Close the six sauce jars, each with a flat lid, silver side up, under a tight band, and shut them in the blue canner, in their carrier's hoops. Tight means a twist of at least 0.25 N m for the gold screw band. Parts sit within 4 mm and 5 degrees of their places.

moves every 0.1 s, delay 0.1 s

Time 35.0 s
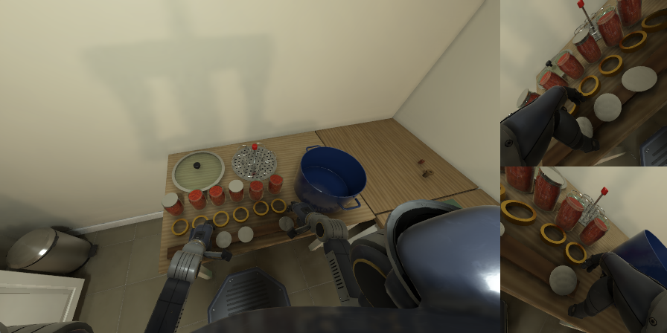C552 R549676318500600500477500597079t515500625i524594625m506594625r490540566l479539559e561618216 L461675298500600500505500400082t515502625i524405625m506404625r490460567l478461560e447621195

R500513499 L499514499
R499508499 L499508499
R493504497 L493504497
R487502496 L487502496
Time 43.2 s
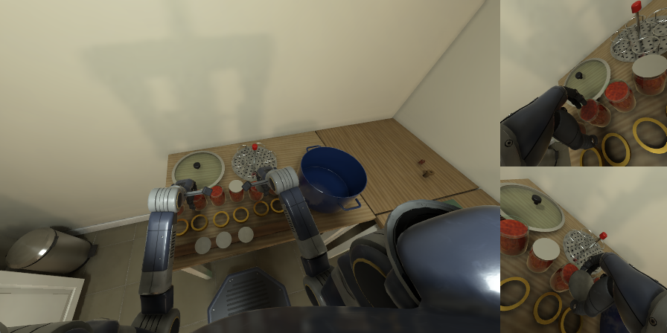C552 R512651349500600500477500597059t515509624i523584625m506584625r491540564l478539558e548633262 L442651336500600500522500402064t515494625i524415625m506415625r490460565l479461558e446633241

R491506508 L497505511
R497506502 L499506503
R500505500 L500505500
R501503499
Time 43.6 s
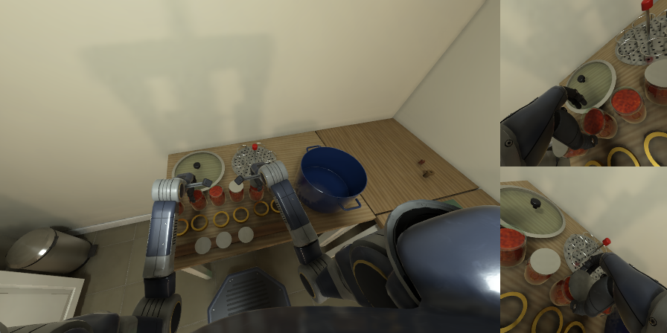C552 R508653352500600500477500597059t515509624i523584625m506584625r491540564l478539558e548633264 L441653341500600500522500402064t515494625i524415625m506415625r490460565l479461558e446633243

L500501500
hold
hold
hold
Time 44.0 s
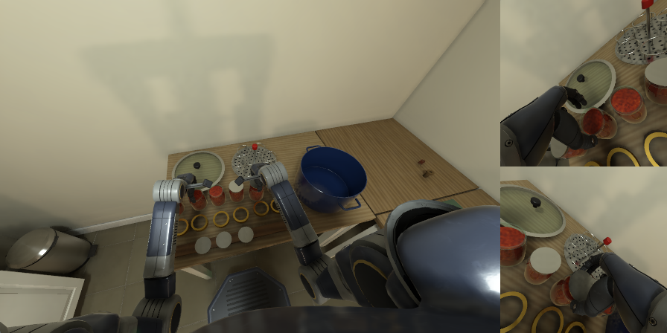C552 R508654353500600500477500597059t515509624i523584625m506584625r491540564l478539558e548633263 L441654341500600500522500403064t515494625i524415625m506415625r490460565l479461558e445633243

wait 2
L501499498
hold
R501500498
hold
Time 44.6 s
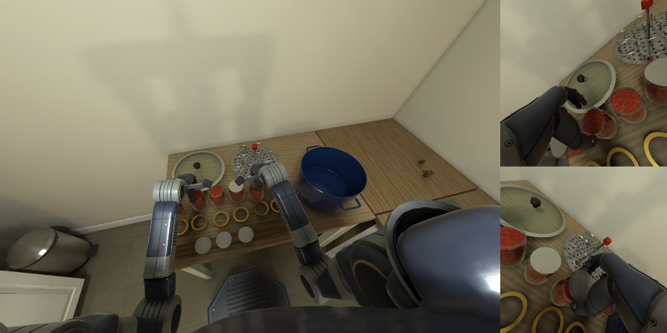C552 R508654353500600500477500597059t515509624i523584625m506584625r491540564l478539558e548633263 L441654341500600500522500402064t515494625i524415625m506415625r490460565l479461558e446633243

hold
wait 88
R499502500
R499505500
R499507499
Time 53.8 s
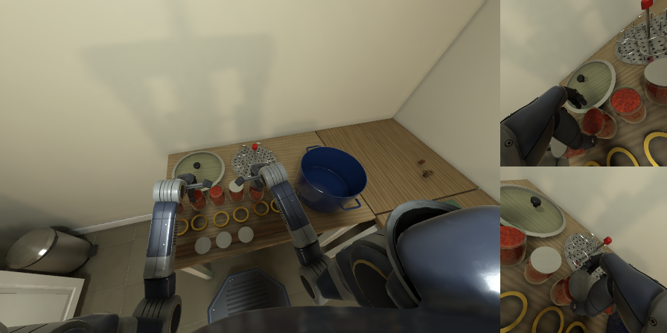C552 R508655353500600500477500597059t515509624i523584625m506584625r491540564l478539558e548633263 L441654341500600500522500402064t515494625i524415625m506415625r490460565l479461558e445633243

R500508499
R500508500
R501506500
R501503499i500498500m500497500
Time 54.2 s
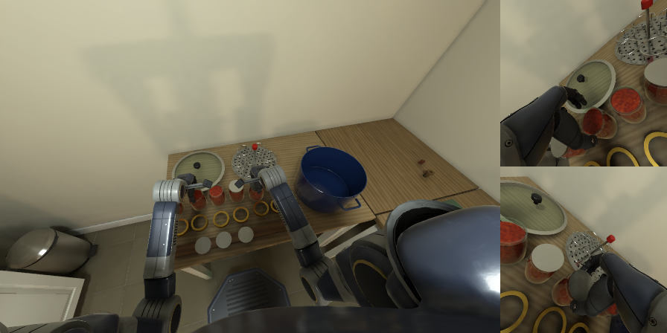C552 R508659353500600500477500597060t515509624i523584625m506584625r491540564l478539558e548633262 L441654341500600500522500402064t515494625i524415625m506415625r490460565l479461558e445633243

R501502499
Rm500498500
hold
hold
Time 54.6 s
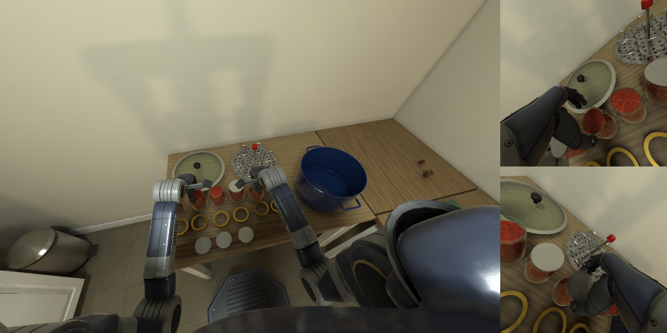C552 R508659353500600500477500597060t515508624i524583625m506583626r491540564l478539558e548633262 L441654341500600500522500402064t515494625i524415625m506415625r490460565l479461558e446633243

hold
hold
hold
hold
hold
R500500499
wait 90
L501495498
Ri500499500m500499500 L501491496t500501500i500499500m500499500
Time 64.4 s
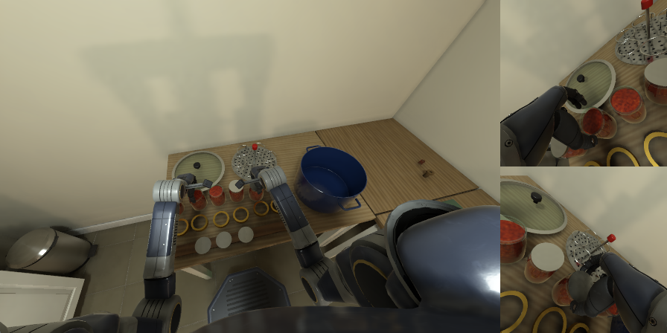C552 R508659353500600500477500597060t515508624i524583625m506583626r491540564l478539558e548633262 L441654341500600500522500402064t515494625i524415625m506415625r490460565l479461558e446633243

Rt500499500i500501500m500501500 L502492491t500503500i500495500m500495500r500500501l500500501
R500499499t500498500i500502500m500502500 L504494484t500506500i500492500m500492500
R500494498t500497500i500504500m500503500 L507497477i500493500m500493500r500500501
R502486499t500496500i500504500m500504500 L509501470i500496500r500500501
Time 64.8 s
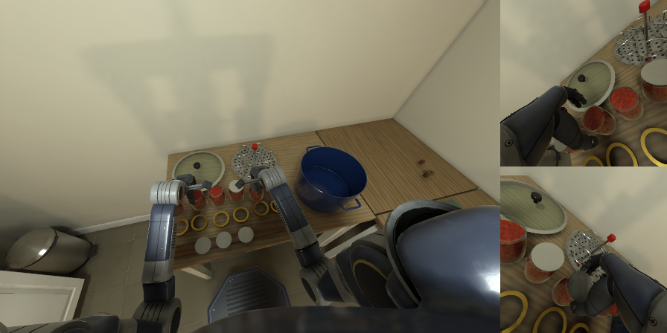C552 R508659353500600500477500597062t515507624i524584625m506584626r491540564l478539558e548633261 L442651337500600500522500402071t515496625i524411625m506410625r490460565l479461559e446633240

R506474499501501500500t500492500i500509500m500509500r500500501 L509503464
R514466500500502500500t500494500l500500501 L510505459i500499500
R531467503500503500500 L511507456
R547472505500504500500 L512508455
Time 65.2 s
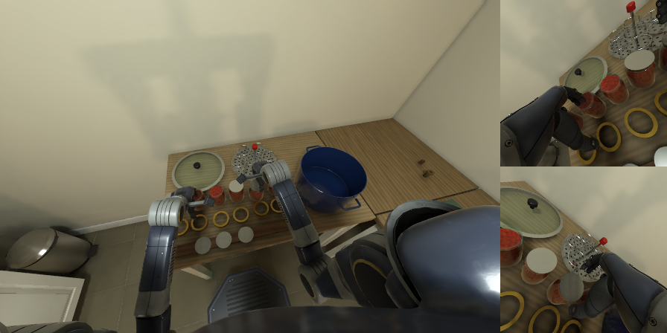C552 R511649353500600500479500598077t515500624i524593625m506592626r491540565l478539559e547633264 L446652322500600501522501403078t515500625i524407625m506406625r490460566l479461559e447632225

R558478505500505500500 L512511458
R563483505500505500500 L511514462
R563487505500504499500 L510518468
R560489505500504499500 L507520475
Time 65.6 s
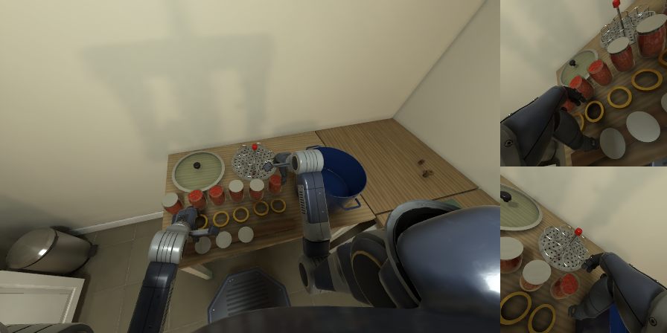C552 R535639356499600501486499599079t515499624i524594625m506594626r491540565l478539559e547633267 L451657304500600501522501403079t515500625i524406625m506406625r490460566l479461559e446626203

R554491505499504500500 L504521482
R547492506499504500500 L502520488
R538493504500503499500 L501518493
R530494502500503500500 L500515496
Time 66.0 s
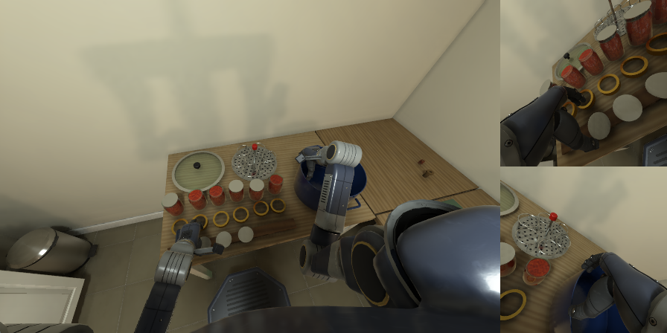C552 R559635358500600500492500600079t515499624i524594625m506594626r491540565l478539559e548631275 L453666296500600500522500402079t515500625i524406625m506406625r490460566l479461559e445620192

R520495501 L499511498e497499500
R511497500 L499507499
R505498499 L500504499
R502498500501501499500 L500502499
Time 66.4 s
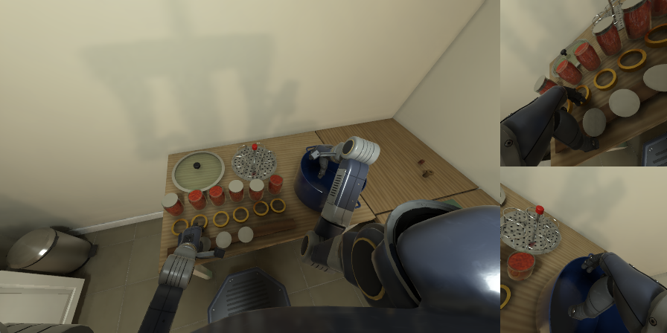C552 R569634359499600500494500600079t515499624i524594625m506594626r491540565l478539559e550630279 L453672295500600500522500402079t515500625i524406625m506406625r490460566l479461559e445619192

R501499500
R500499499500500500500 L500500499
hold
hold
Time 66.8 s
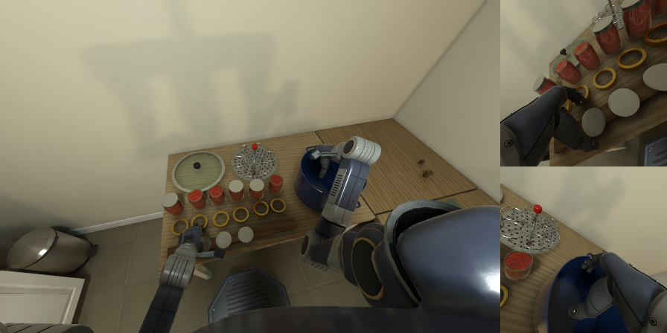C552 R570633359500600500495500600079t515499624i524594625m506594626r491540565l478539559e550630279 L453672295500600500522500402079t515500625i524406625m506406625r490460566l479461559e445619192

hold
L499504499m500501500
L498509500i500501500r500500499
L499512501t500498500i500503500m500503500r499500500
